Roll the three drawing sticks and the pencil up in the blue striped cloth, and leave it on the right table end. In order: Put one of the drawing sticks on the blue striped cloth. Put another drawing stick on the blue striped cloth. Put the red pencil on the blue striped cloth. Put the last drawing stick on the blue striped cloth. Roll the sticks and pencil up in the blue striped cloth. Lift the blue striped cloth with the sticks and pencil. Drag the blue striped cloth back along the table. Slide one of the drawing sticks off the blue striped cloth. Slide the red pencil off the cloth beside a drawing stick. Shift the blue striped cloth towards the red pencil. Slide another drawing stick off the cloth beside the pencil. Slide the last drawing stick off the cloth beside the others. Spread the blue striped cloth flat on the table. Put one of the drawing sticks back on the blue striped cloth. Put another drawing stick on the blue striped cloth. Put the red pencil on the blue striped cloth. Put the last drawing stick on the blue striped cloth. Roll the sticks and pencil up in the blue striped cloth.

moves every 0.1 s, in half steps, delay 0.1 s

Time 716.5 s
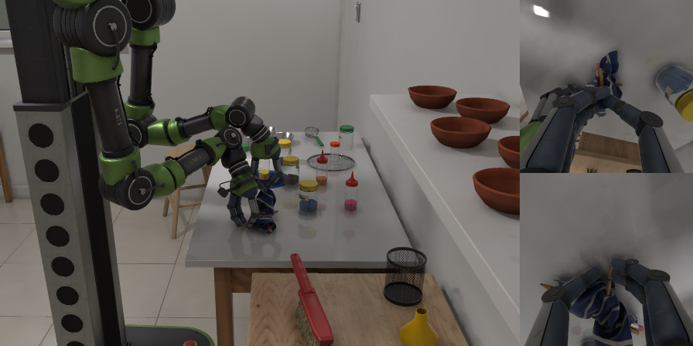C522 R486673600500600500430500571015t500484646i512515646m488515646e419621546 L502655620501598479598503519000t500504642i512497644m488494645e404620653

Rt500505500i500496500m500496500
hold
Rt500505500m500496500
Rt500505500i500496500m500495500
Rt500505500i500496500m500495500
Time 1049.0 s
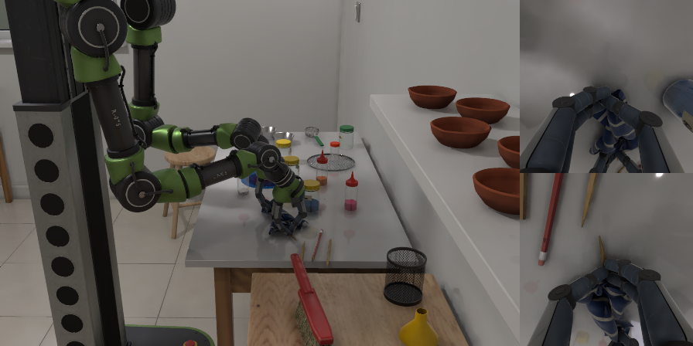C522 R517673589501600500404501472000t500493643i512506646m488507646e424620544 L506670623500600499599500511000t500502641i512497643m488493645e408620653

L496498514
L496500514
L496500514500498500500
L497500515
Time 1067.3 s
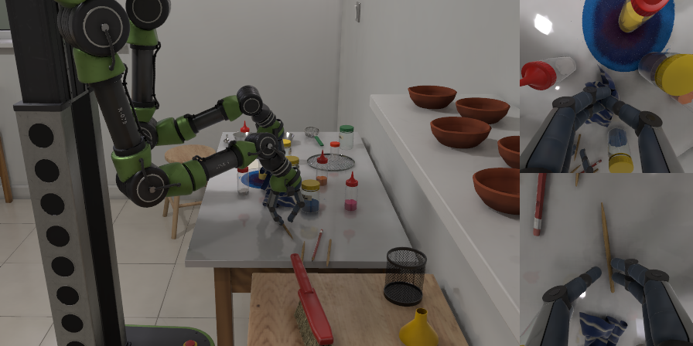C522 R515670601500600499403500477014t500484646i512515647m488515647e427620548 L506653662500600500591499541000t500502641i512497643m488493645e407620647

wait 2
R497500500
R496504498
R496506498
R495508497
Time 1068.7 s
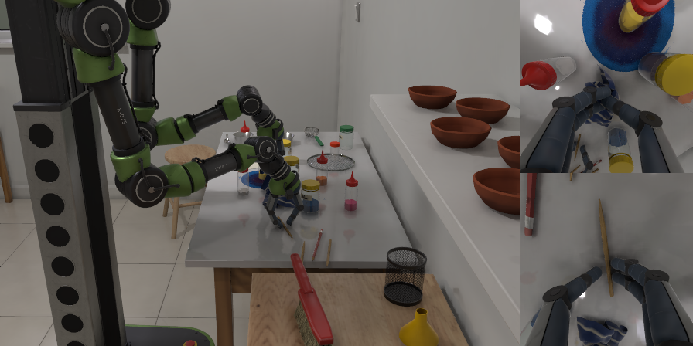C522 R515673601500600499403500477013t500485645i512515647m488515647e427620548 L506653662500600500591499541000t500502641i512497643m488493645e407620647

Rt500498500
hold
hold
hold
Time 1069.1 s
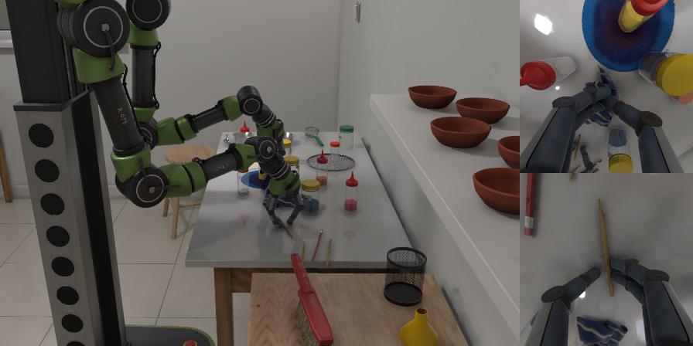C522 R515673601500600499403500477015t500484645i512515647m488515647e427620548 L507653662500600500591500541000t500502641i512497643m488493645e407620647

hold
R499500498t500504500i500494500m500495500
hold
Rt500504500i500494500m500494500
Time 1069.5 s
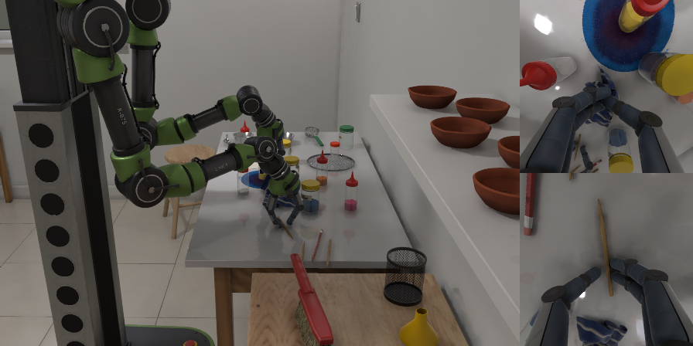C522 R515673601500600499403500477011t500485645i512513647m488513647e427620548 L506653662500600500591499541000t500502641i512497643m488493645e407620647

Rt500504500i500494500m500494500
Rt500504500i500494500m500495500
Rt500504500m500495500
Rt500501499i500499499m500498499
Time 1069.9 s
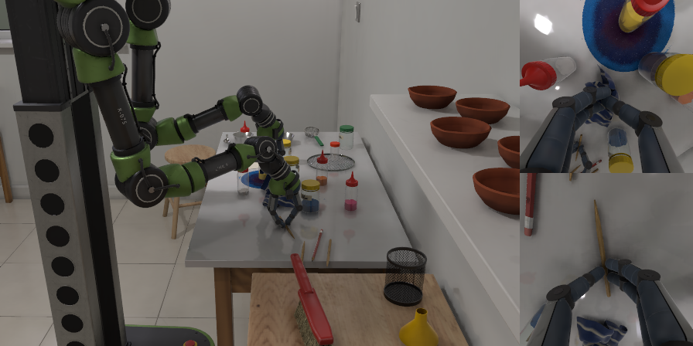C522 R515673601500600499403500477001t500489646i512507647m488507647e427620548 L506653662500600500591499541000t500502641i512497643m488493645e407620647

Rt500502499i500498499m500498499
R499502498
hold
hold
R499502496500502500500
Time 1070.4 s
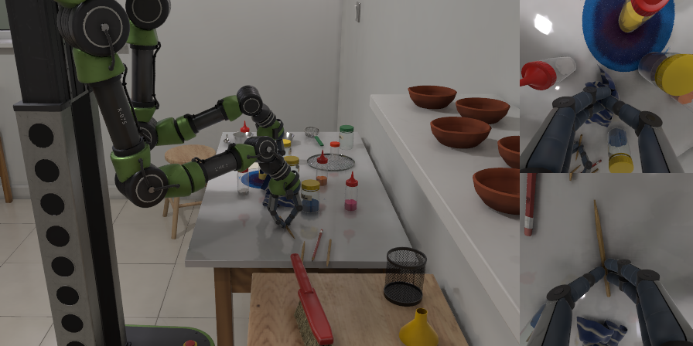C522 R515673601500600499403500477000t500489645i512506647m488507647e427620548 L506653662500600500591499541000t500502641i512497643m488493645e407620647

R501502489500504500500
R502502477500506500500
R503502466502510499500
R503502459502512499500
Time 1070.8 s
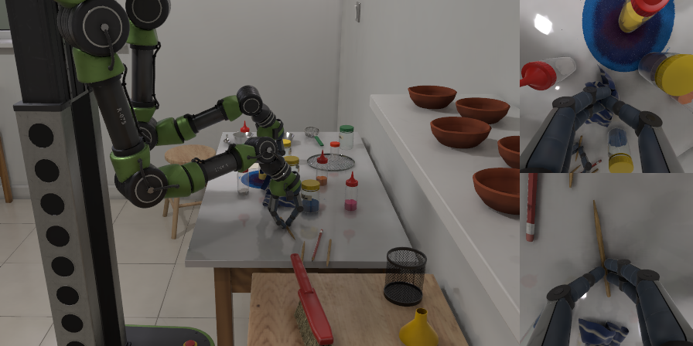C522 R515673599500600500402500480000t500489645i512506647m488507647e427620547 L506653662500600500591499541000t500502641i512497643m488493645e407620647

R502502455500512500500
R502502455500512500500
R503502453500514500500
R502502455499514498500
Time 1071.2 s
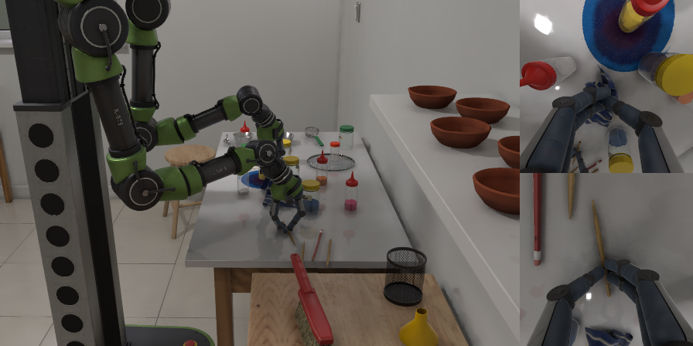C522 R516673592500600500401500487000t500489645i512506647m488507647e425620545 L506653662500600500591499541000t500502641i512497643m488493645e407620647

R503502453499514498500
R501502458499512498500
R501502463498512501500
R498502476
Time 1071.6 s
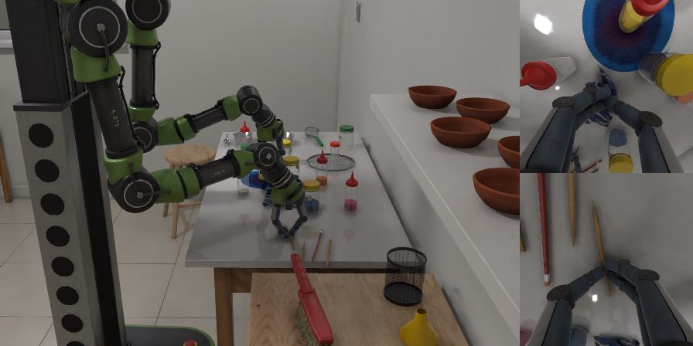C522 R517673584501600500400501495000t500489645i512506647m488507647e423621543 L506653662500600500591499541000t500502641i512497643m488493645e407620647

R499502486
R498502494500502500500
hold
R497502497
hold
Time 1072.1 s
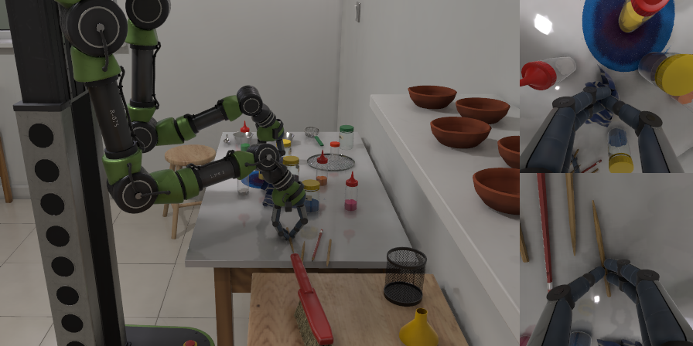C522 R517673582500600500400500498000t500489645i512506647m488507647e422621543 L506653662500600500591499541000t500502641i512497643m488493645e407620647

R498502494500502500500
R498502488500504500500
R499502483500508500500
R500502474498512501500
R500502472498516501500
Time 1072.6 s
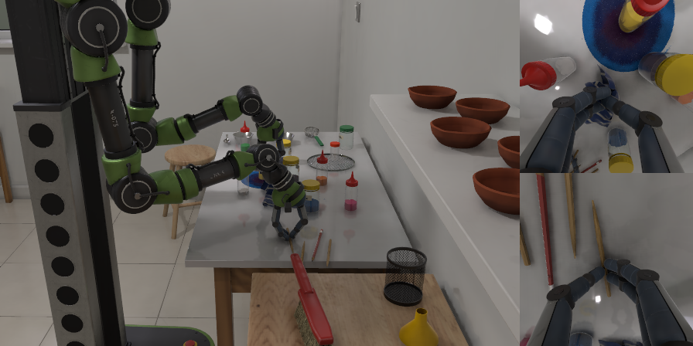C522 R517673581500600500400500500000t500489645i512506647m488507647e422621542 L506653662500600500591499541000t500502641i512497643m488493645e407620647

R500502469500516500500
R499502467500516500500
R498502466500516500500
R499502464498516501500
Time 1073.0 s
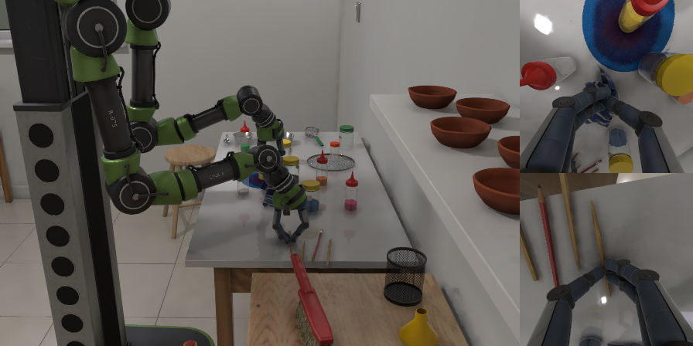C522 R517673576500600500400500509000t500489645i512506647m488507647e421621542 L506653662500600500591499541000t500502641i512497643m488493645e407620647

R498502463498514501500
R498502460497512500500
R497502458499510498500
R496502457500510500500
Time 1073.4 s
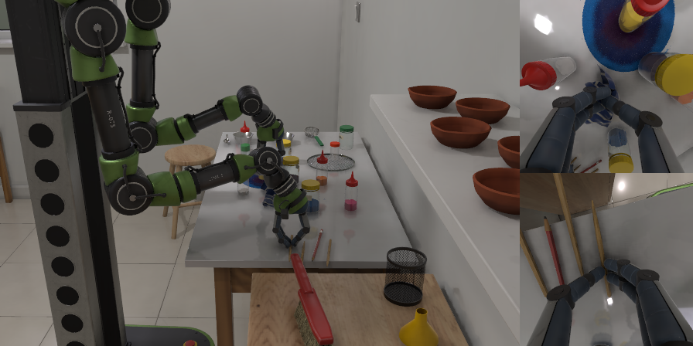C522 R517673570500600500402500517000t500489645i512506647m488507647e420621541 L506653662500600500591499541000t500502641i512497643m488493645e407620647

R497502456500510500500
R496502460500510500500
R496502464
R495502475500506500500
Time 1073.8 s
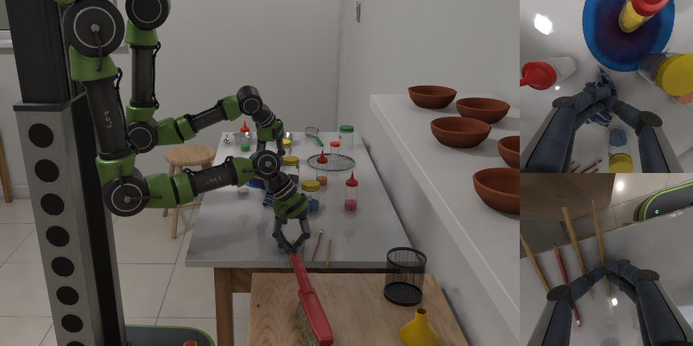C522 R517673563500600500403500523000t500489645i512506647m488507647e418621540 L506653662500600500591499541000t500502641i512497643m488493645e407620647

R497502484t500502499i500500499
hold
hold
hold
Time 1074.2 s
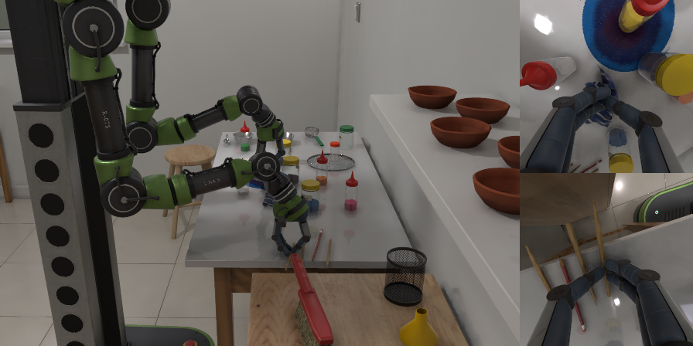C522 R517673560500600500403500526000t500489645i512506646m488507647e417621539 L506653662500600500591499541000t500502641i512497643m488493645e407620647

R499498498i500499500
Rt500501500i500499500m500499500
Rt500499500i500501500m500501500
R498500501t500497500i500502500m500502500
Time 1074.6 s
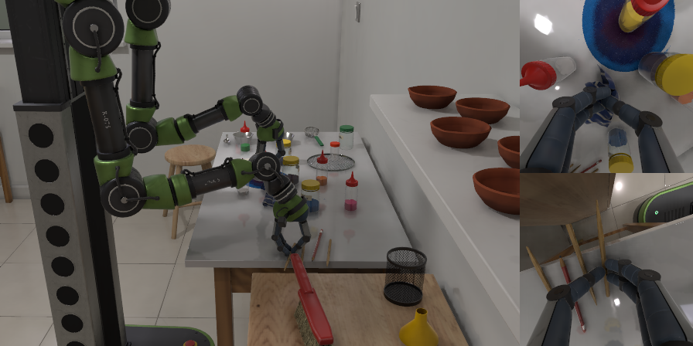C522 R517673560500600500403500526000t500489645i512507646m488507647e417621539 L506653662500600500591499541000t500502641i512497643m488493645e407620647

Rt500496500i500504500m500504500
Rt500496500i500504500m500504500
Rt500498500m500504500
Ri500502500m500504500
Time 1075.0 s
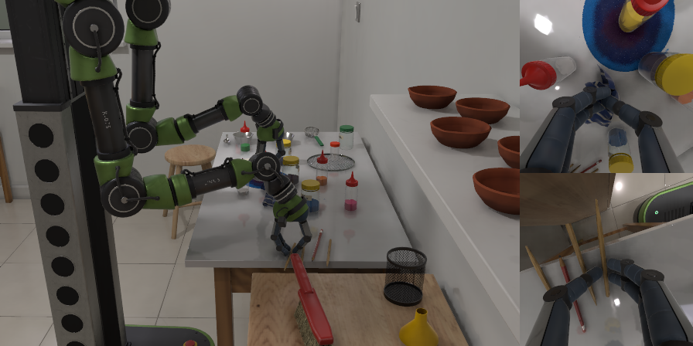C522 R517673560500600500403500526008t500486645i512510646m488510646e417621539 L506653662500600500591499541000t500502641i512497643m488493645e407620647

R499498498
R499494498m500501500
R499490498i500502500m500501500
Rm500501500
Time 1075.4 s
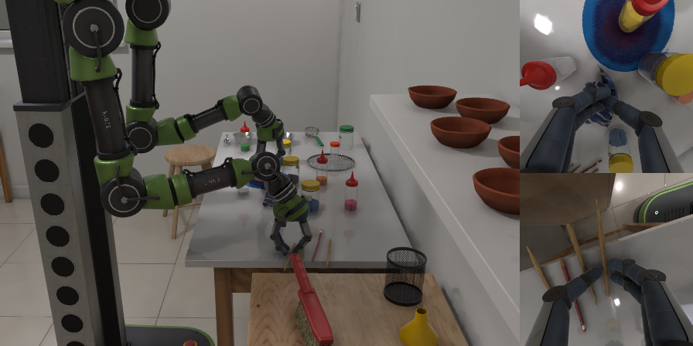C522 R517673560500600500403500526010t500485645i512511646m488513646e417621539 L506653662500600500591499541000t500502641i512497643m488493645e407620647

Ri500502500
Rm500501500
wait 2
R497496500 L497496497
R497494500 L498492494
R496492501 L498486491500502500500
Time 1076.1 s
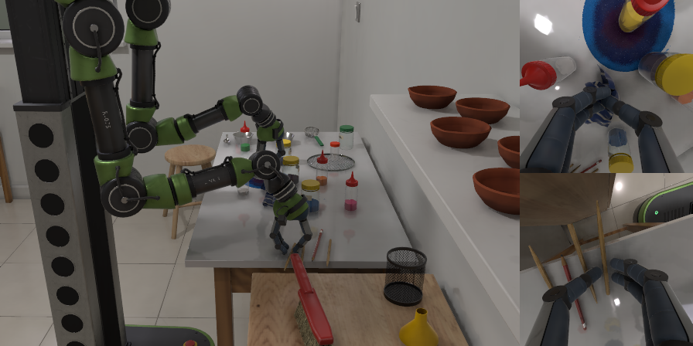C522 R517672560500600500403500526012t500485645i512514646m488514647e417621539 L506653662500600500591499541000t500502641i512497643m488493645e407620647

R496490501t500499500i500501500m500501500 L497482490
R494488499 L496476485500502500500
R496486498 L496472483500502500500
R493486498 L495466478500504500500
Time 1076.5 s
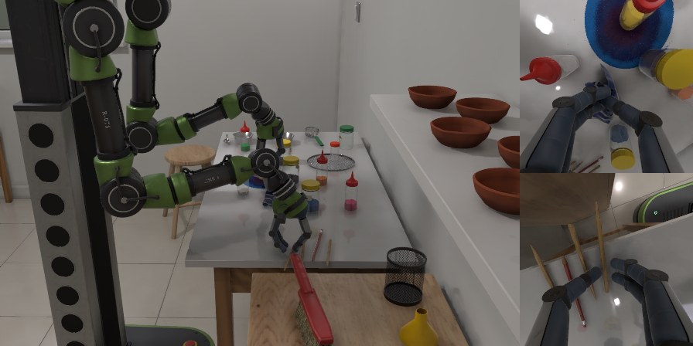C522 R516670560500600500403500526013t500485645i512514646m488514647e417621539 L506651660500600500591500541000t500502641i512497643m488493645e408620647

R493484498497498500500t500499500i500501500m500501500 L493462475500506500500
R492480499 L490456472
R489476499i500501500 L489452470498506501500
R487476497 L488450466498506501500
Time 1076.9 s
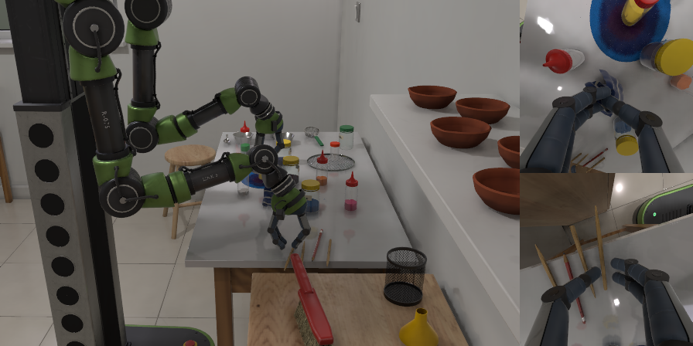C522 R516668560500600499403500525014t500484645i512515646m488515647e417621539 L505644656501600501592499538000t500502641i512497643m488493645e409621648

R485476497t500499500i500501500m500501500 L487448462498508501500
R482478497i500501500 L485450456500508500500
R480476498t500498500i500502500m500502500 L483452454500508500500
R479478496m500501500 L479456450498508501500
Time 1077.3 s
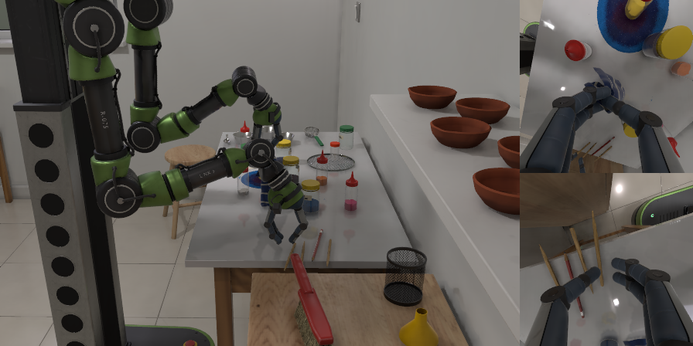C522 R513664560500600499403501525016t500483645i512516646m488516647e415621539 L503636650500600500594500534000t500502641i512497643m488493645e411621649

R479478496m500501500 L478460448498508501500
R476480496m500501500 L477462447498508501500
R475482495t500499500i500501500 L476464445500508500500
R475482495m500501500 L477464444500510500500
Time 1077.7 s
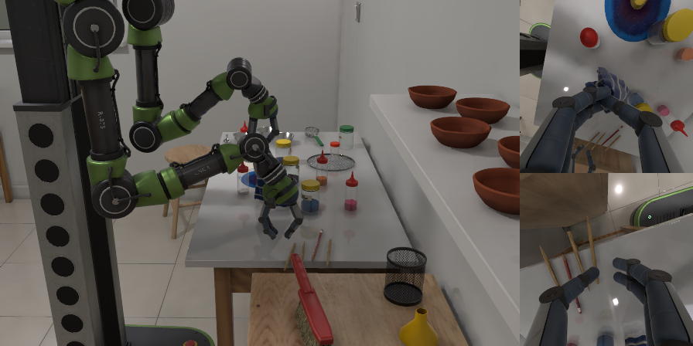C522 R510660559500600499403501525019t500482645i512517646m488517647e412621538 L500628641500600500596500530000t500502641i512497643m488493645e413621649

R476482496t500499500i500502500m500502500 L477464444500510500500
R477480498 L477464444498510501500
R475482497t500499500 L476466445498508501500
R475480497 L476470445498508501500
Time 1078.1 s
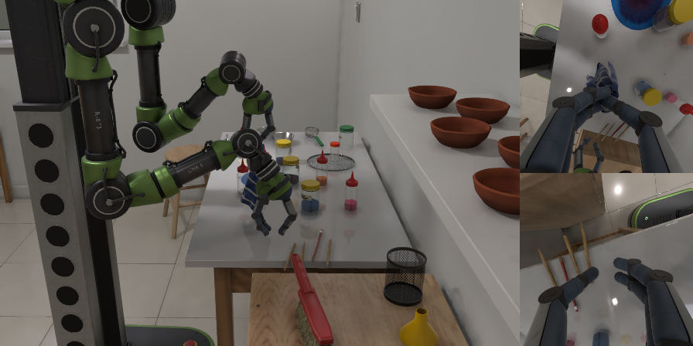C522 R506657558500600499403501525021t500481645i512519646m488519647e409621537 L496622631500600500597500524000t500502641i512497643m488493645e417621649

R475480497t500498500i500501500m500501500 L476474445500510500500
R475480497 L476478442500510500500
R475480497i500502500m500501500 L477480441498510501500
R475482497i500501500m500501500 L477482441498510501500
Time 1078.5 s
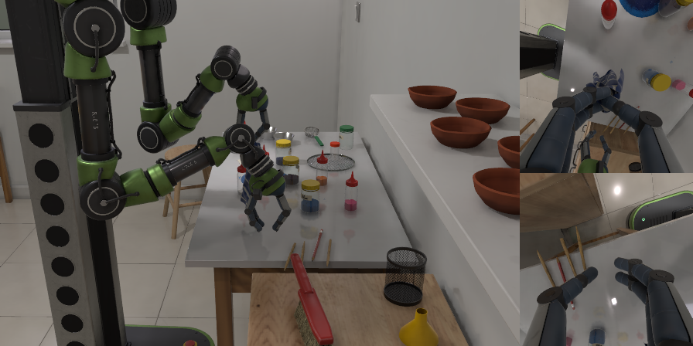C522 R502654558500600499403501525024t500479645i512520647m488520647e406621536 L492617621500600501598500518000t500502641i512497643m488493645e420621648

R476482496t500499500i500501500m500501500 L480486444498510501500
R479484496m500501500 L481486448500508500500
R482484497 L482488453500506500500
R483486498 L484490459500506500500
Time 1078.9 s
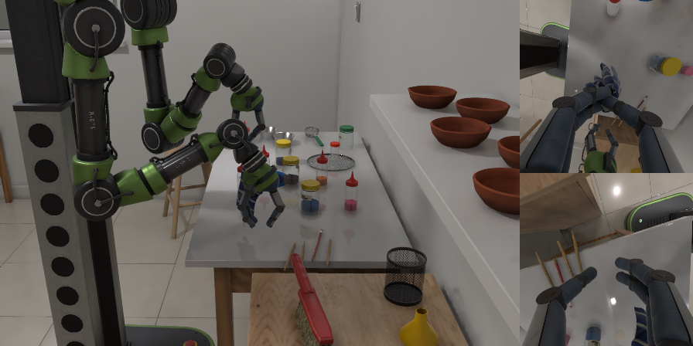C522 R498651557500600499403501525026t500478645i512521647m488521647e403621534 L489615611500600500599500513000t500502641i512497643m488493645e424621645

R485488497t500499500i500501500m500501500 L486492465498506501500
R486490499 L489492470498506501500
R489492499 L490492475
R492494499 L492494481
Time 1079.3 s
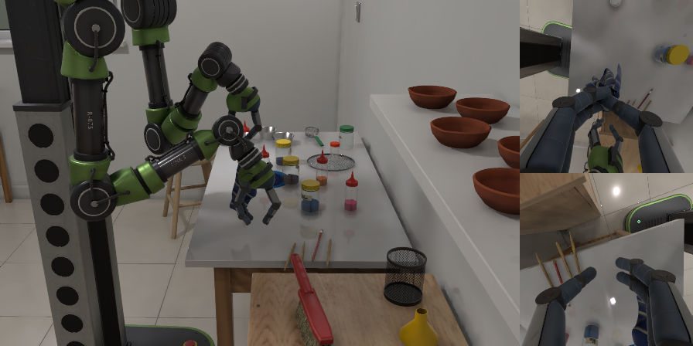C522 R495649557500600499403500525028t500477645i512521647m488522647e401621534 L487613604500600500600500509000t500502641i512497643m488493645e427621642

R494496499 L493498488499502498500
hold
hold
L497498500
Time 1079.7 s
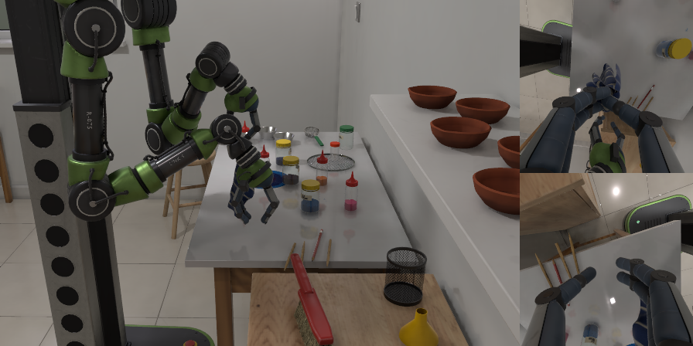C522 R494648557500600499403500525028t500477645i512522647m488522647e401621534 L486613602500600500600500508000t500502641i512497643m488493645e427621641

hold
hold
hold
hold
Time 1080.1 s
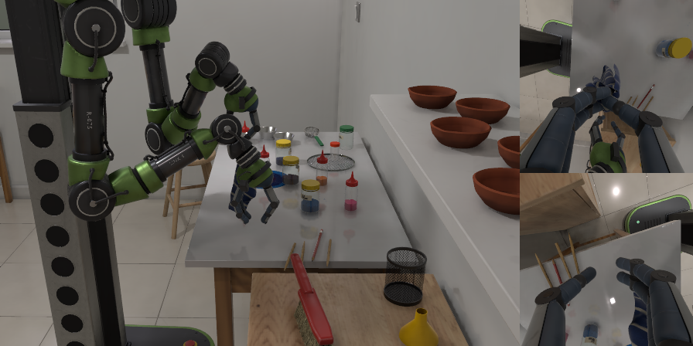C522 R494648557500600499403500525028t500477645i512522647m488522647e401621534 L486613601500600500600500508000t500502641i512497643m488493645e427621641

hold
hold
hold
hold
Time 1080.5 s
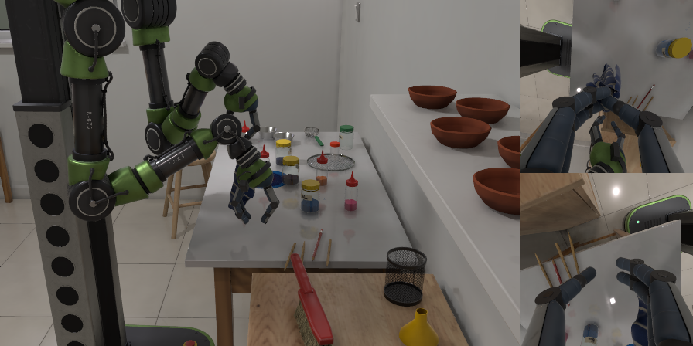C522 R494648557500600499403500525028t500477645i512522647m488522647e401621534 L486613601500600499600500508000t500502641i512497643m488493645e427621641

hold
hold
hold
hold
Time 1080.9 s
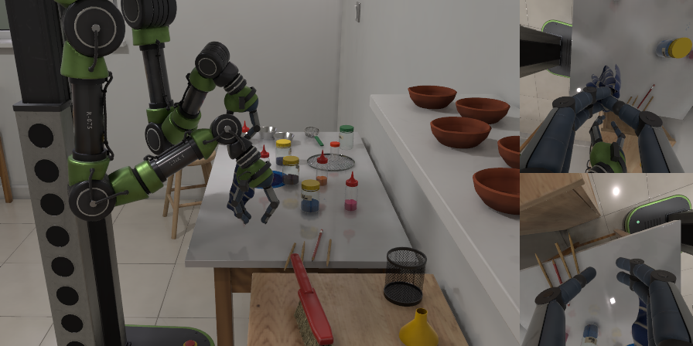C522 R494648557500600499403500525028t500477645i512522647m488522647e401621534 L486613601500600500600500508000t500502641i512497643m488493645e427621641

hold
hold
hold
hold
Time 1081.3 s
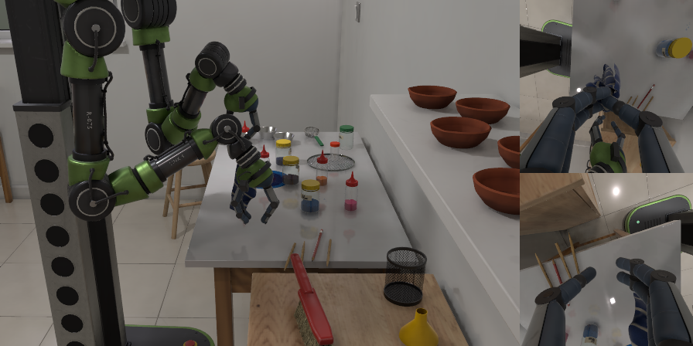C522 R494648557500600499403500525028t500477645i512522647m488522647e401621534 L486613601500600500600500508000t500502641i512497643m488493645e427621641

hold
hold
hold
hold
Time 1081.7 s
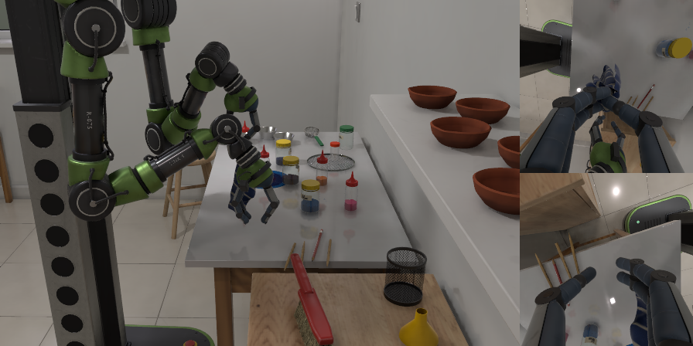C522 R494648557500600499403500525028t500477645i512522647m488522647e401621534 L486613601500600500600500508000t500502641i512497643m488493645e427621641

hold
hold
hold
hold
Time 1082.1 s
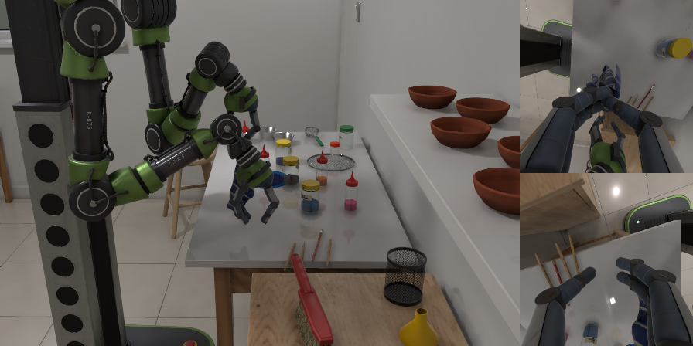C522 R494648557500600499403500525028t500477645i512522647m488522647e401621534 L486613601500600500600500508000t500502641i512497643m488493645e427621641

hold
hold
hold
hold
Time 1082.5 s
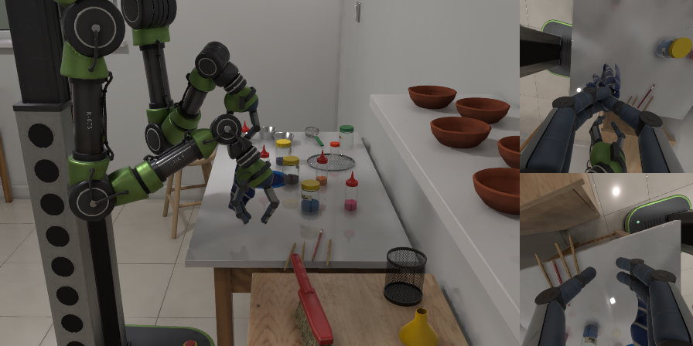C522 R494648557500600499403500525028t500477645i512522647m488522647e401621534 L486613601500600500600500508000t500502641i512497643m488493645e427621641

hold
hold
hold
hold
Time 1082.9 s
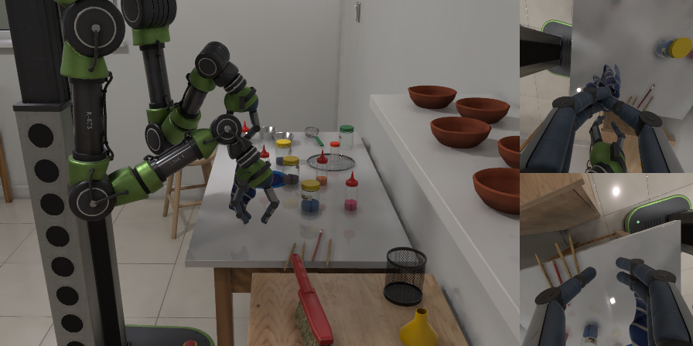C522 R494648557500600499403500525028t500477645i512522647m488522647e401621534 L486613601500600500600500508000t500502641i512497643m488493645e427621641

hold
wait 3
L497502503
R496500501 L497506503
L495510504
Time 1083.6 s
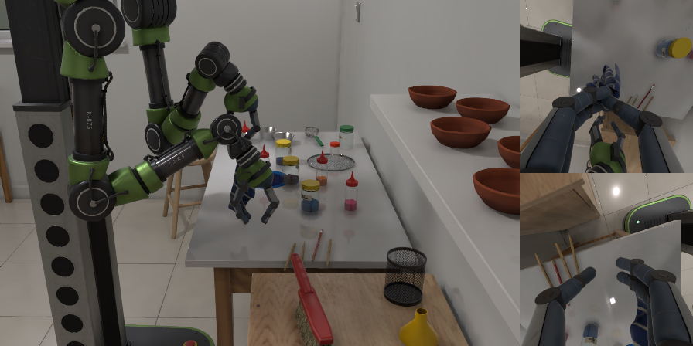C522 R494648557500600499403500525028t500477645i512522647m488522647e401621534 L486613602500600500600500508000t500502641i512497643m488493645e427621641

R494502499 L498516504
R496502501500498500500 L498520504
R496504501 L497526505
R496504501500496500500 L496530508
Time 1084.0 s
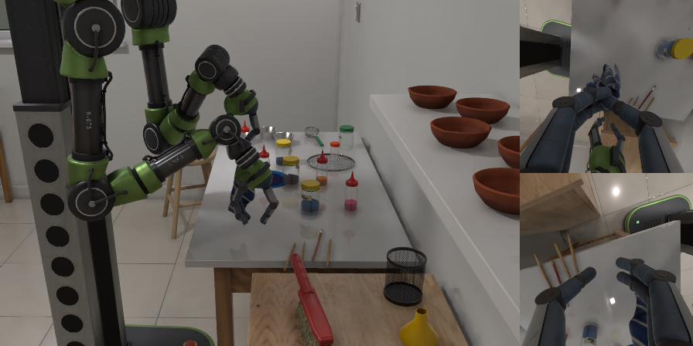C522 R494648557500600499403500524028t500477645i512522647m488522647e400620533 L486615602500600500600500508000t500502641i512497643m488493645e425621643

R493506501 L496534514
R493506501502496499500 L498538520501498502500
R490508500 L499542524
R490508500500496500500 L500544528500496500500
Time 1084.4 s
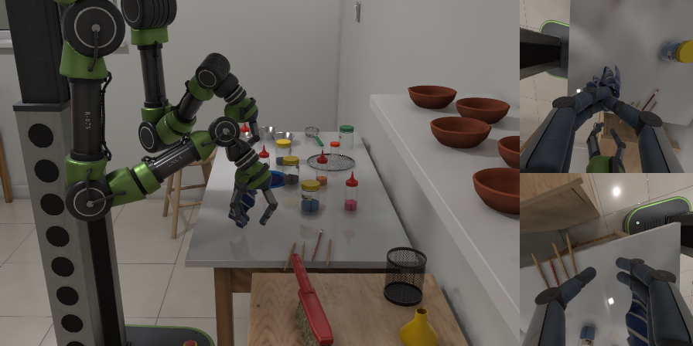C522 R493649557500600499403500522028t500477645i512522647m488522647e399620533 L485621604500600500600500508000t500502641i512497643m488493645e420621648

R490508500500496500500 L500544531
R491506502500496500500 L500544531
R490506500500496500500 L498542530502498499500
R490506500500496500500 L500544528502496499500
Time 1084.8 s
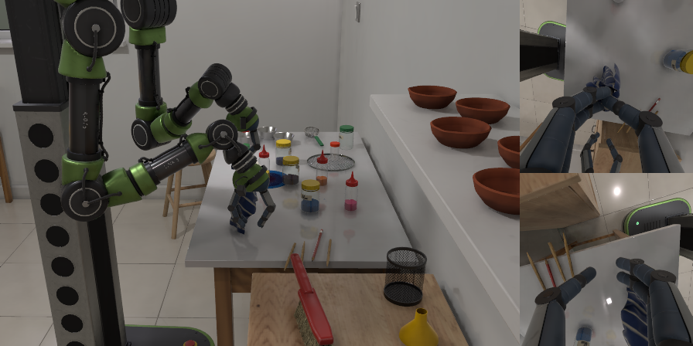C522 R492651557500600499402500520028t500477645i512522647m488522647e397620532 L486629609500600500600500510000t500502641i512497643m488493645e414621654

R492508499500496500500 L502546527
R492508499500496500500 L500550526499496498500
R492510499500496500500 L499552524
R490508500500496500500 L499552524
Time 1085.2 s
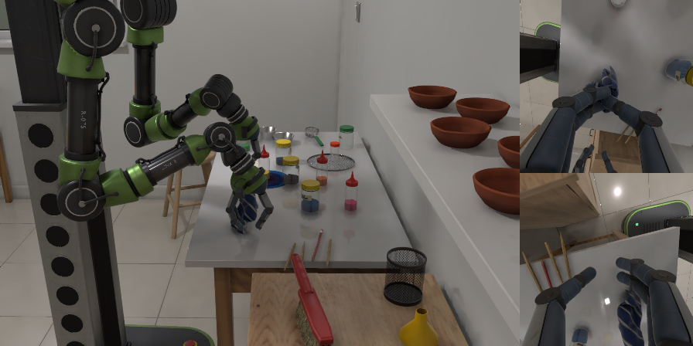C522 R491652557500600499402500518028t500477645i512522647m488522647e395620531 L486637614500600500599500512000t500502641i512497643m488493645e407620658

R491508502500496500500 L502552524500498500500
R493508501502496499500 L500550526
R493508501502496499500 L501550523500498500500
R492508499500496500500 L498550520
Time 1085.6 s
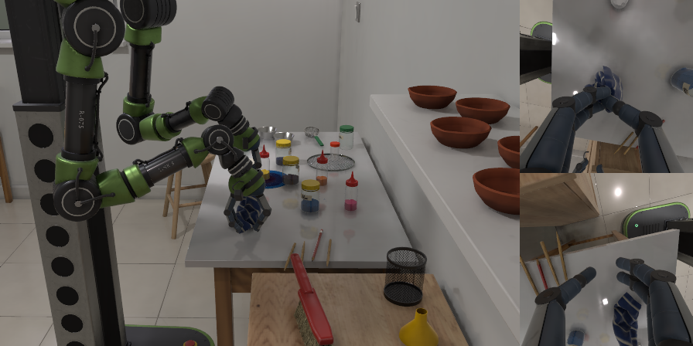C522 R489654557500600499401500515028t500477645i512522647m488522647e394619531 L487647618500600500599500513000t500502641i512497643m488493645e401618661

R490508500500496500500 L498550517502498499500
R493508501500496500500 L499550514
R493508501 L500550513
R493506501500496500500 L500548510
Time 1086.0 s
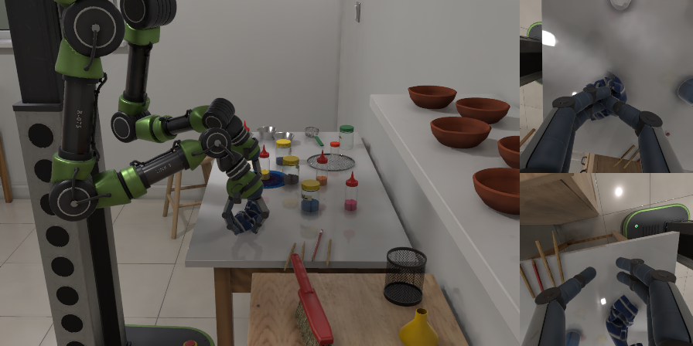C522 R488655557500600500401500513028t500477645i512522647m488522647e392619530 L487656621500600500599500514000t500502641i512497643m488493645e397617662

R492506499 L500546510
R492506499 L499540508
R493504501500498500500 L499534508
R496504501 L499528506
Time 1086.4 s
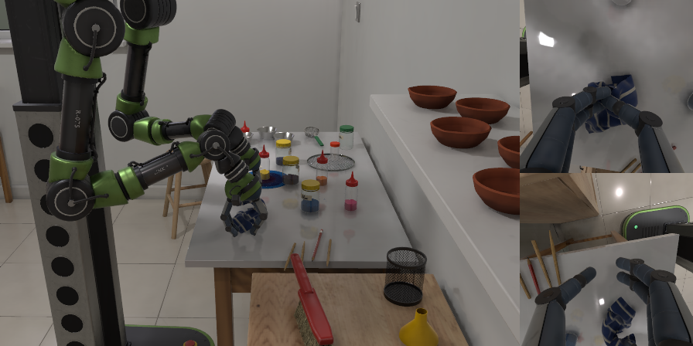C522 R487657557500600500401500511028t500477645i512522647m488522647e390618530 L487664623500600501599500514000t500502641i512497643m488493645e395617662

R497502500500498500500 L501522504
R497502500 L501516504
L500512503
hold
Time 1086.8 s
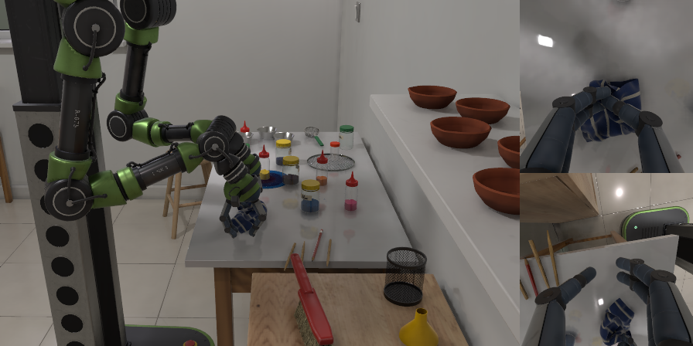C522 R486657557500600500401500510028t500477645i512522647m488522647e390618529 L487668624500600501599500514000t500502641i512497643m488493645e394616662

hold
hold
R498500504
R497502513
R495504522
